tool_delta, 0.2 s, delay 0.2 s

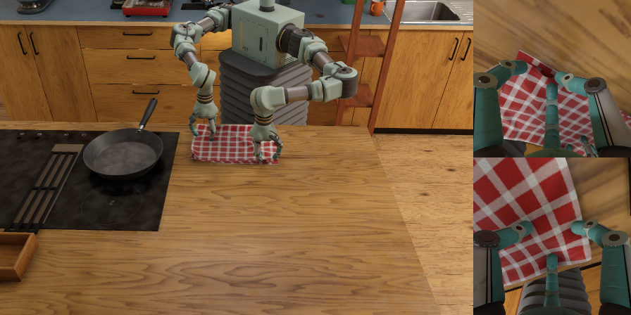R -113 963 1385, 0 100 0, -52 0 85, 60, tips 0 -38 147, 33 19 147, -33 19 146. L 96 947 1219, 0 100 0, -48 0 -88, 31, tips 0 13 147, 40 -23 147, -10 -6 147. Camera 980, 0 62 79, 100 -1 0

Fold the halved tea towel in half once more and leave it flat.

R500500502500500500501t500499501i499500500m500501500 L499500519500500500499i500500500m500500500
